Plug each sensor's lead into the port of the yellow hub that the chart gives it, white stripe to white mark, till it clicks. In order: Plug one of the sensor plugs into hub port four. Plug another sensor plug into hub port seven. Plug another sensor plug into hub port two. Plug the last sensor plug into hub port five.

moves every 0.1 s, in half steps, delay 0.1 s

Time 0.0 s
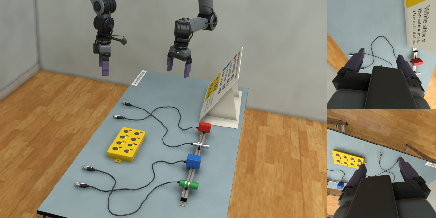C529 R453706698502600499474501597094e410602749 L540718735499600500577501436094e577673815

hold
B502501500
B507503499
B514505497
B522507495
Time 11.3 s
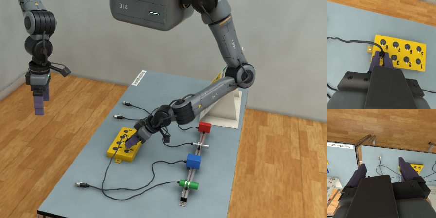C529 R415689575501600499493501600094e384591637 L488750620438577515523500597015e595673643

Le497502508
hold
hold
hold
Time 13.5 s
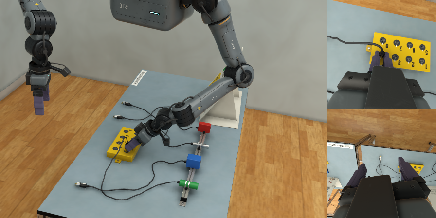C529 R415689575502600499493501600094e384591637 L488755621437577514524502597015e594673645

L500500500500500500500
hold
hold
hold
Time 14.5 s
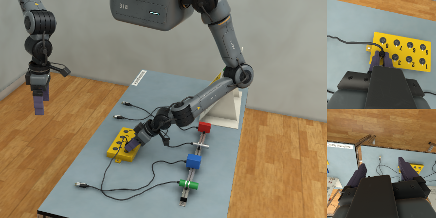C529 R415689575501600499493501600094e384591637 L488755621438578514524502597015e594674645

hold
L500500500500500500500
hold
hold
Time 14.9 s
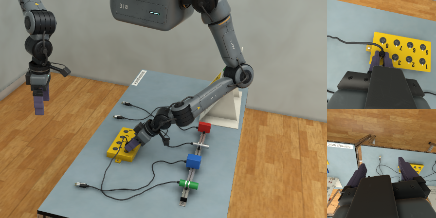C529 R415689575501600499493501600094e384591637 L488755621438578514524502597015e594674645

hold
L500500500500500500514
L500500500500500500511
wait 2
L506494499
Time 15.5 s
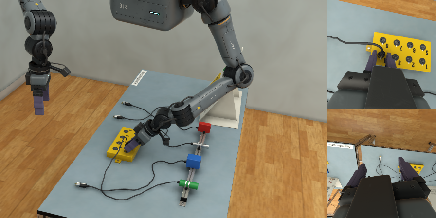C529 R415689575501600499493501600094e384591637 L488755621438578514524502597026e594674645

L517478496
L529462492
L539450491
L545442500496504502500
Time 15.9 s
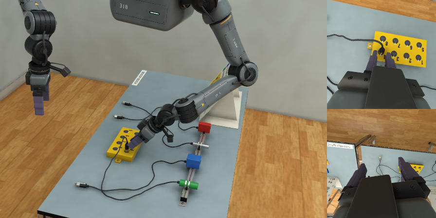C529 R415689575502600499493501600094e384591637 L494747620439578514524502597026e601669644

L548434521490516505500
L539436544476530508503
L516456567458548514500
L494476584447562516507
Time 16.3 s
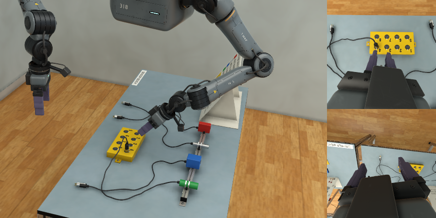C529 R415689575502600499493501600094e384591637 L502734629437576513545522587026e614659645

L483488586442566517500
L481496583439566518511
L481502583439566518500
L479506581437568517515e495502537
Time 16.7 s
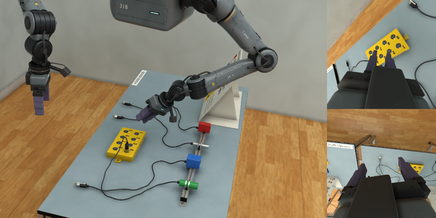C529 R415689575502600499493501600094e384591637 L497733648433573512572559537037e616656652

L478508579437566517500
L476512579435566516504
L474514578434566515500
L472516577435564516500
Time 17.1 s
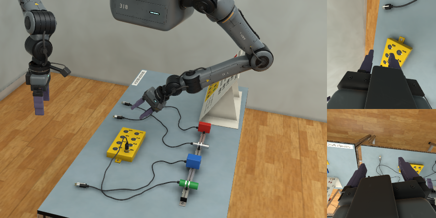C529 R415689575501600499493501600094e384591637 L492735666431571511565569468045e613659659

L471518576434564518500
L471520576433564516500
L469524575432562514500
L470526566439556514505e458536488
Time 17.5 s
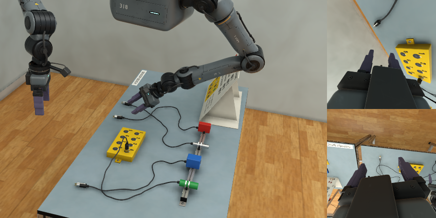C529 R415689575501600499493501600094e384591637 L486740683427568510529543415045e606664663

L475522550456542510500e451548428
L484522533465530506500e438554397
L486522529471524505500e423548397
L487522535473524504497e412542415
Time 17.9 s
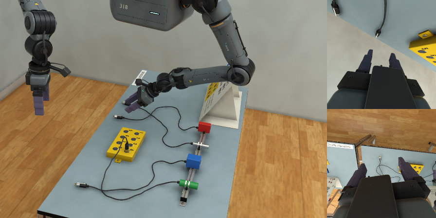C529 R415689575501600499493501600094e384591637 L481745692426566509502516401050e592675645

L485532535476522504500e411534446
L480542532481518504500e420528477
L479540525487512501500e436520493
L487532513e454512494
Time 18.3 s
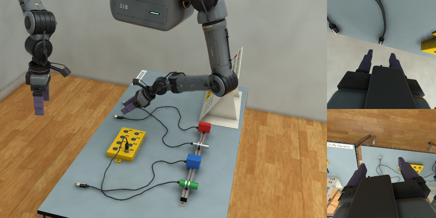C529 R415689575501600499493501600094e384591637 L477753698425566509489501401050e575681638

L495516504498502499500e477504495
hold
L501500503
hold
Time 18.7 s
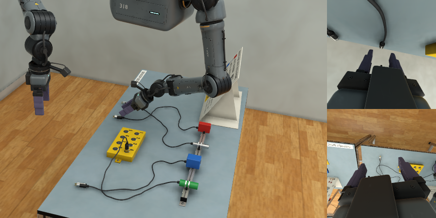C529 R415689575501600499493501600094e384591637 L476756699425566509488500401047e572681637

L500500500
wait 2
L492512502
L483524504500498500492
L482526503
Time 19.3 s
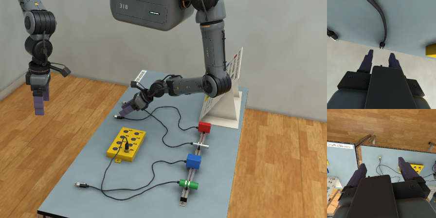C529 R415689575502600499493501600094e384591637 L475757699425566509488500401047e570682639

L487524501502498501489
L493522500
L494516501500500500500
L496508502
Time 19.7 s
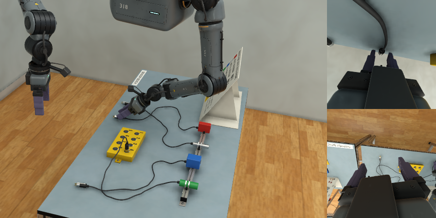C529 R415689575501600499493501600094e384591637 L472763699425566509489501401036e567683641

hold
hold
L500498500500500500464
hold
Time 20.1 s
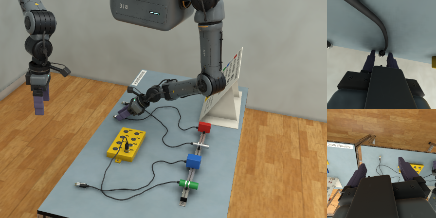C529 R415689575501600499493501600094e384591637 L472763699425566509489501401036e567683641

hold
hold
hold
hold
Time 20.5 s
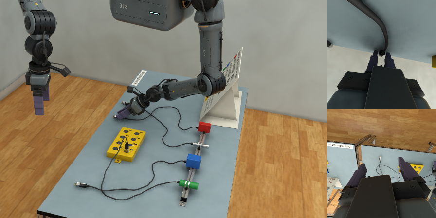C529 R415689575501600499493501600094e384591637 L472763699425566508489501401016e567683641

hold
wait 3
L504482498
L507460493503498499500
L511446483517486496500
